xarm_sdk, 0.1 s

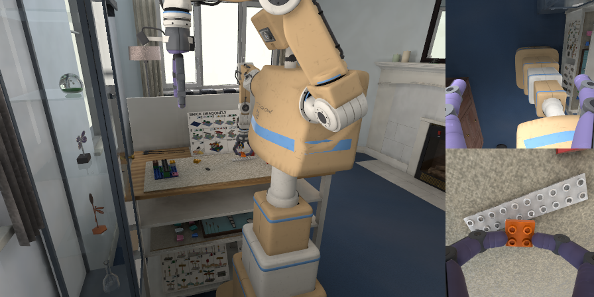R -26 -582 41, 0 0 -100, -93 36 0, 25, tips 0 -21 130, 0 21 130. L 397 182 545, 4 0 -100, 0 -100 0, 126, tips 0 75 146, 0 -74 147. Base. Camera 439 797 641, -22 -91 -35, -97 24 -1
right.set_servo_cartesian([-25.8, -582.5, 41.3, -180.0, 0.0, -111.0])
right.set_gripper_position(171)
right.move_thumb(0.0, -21.4, 129.9)
right.move_index(0.0, 20.6, 130.0)
left.set_servo_cartesian([397.4, 182.3, 544.6, -179.9, -2.5, 0.0])
left.set_gripper_position(850)
left.move_thumb(0.0, 74.5, 146.0)
left.move_index(0.0, -74.1, 146.5)
base.move(0.0, 0.0, 0.0)

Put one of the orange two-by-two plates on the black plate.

right.set_servo_cartesian([15.2, -570.1, 45.3, -180.1, 0.1, -108.7])
right.set_gripper_position(72)
right.move_thumb(0.0, -16.9, 128.0)
right.move_index(0.0, 14.2, 127.1)
left.set_servo_cartesian([397.4, 182.3, 544.6, -180.0, -2.5, 0.0])
base.move(-0.1, 0.0, 0.0)
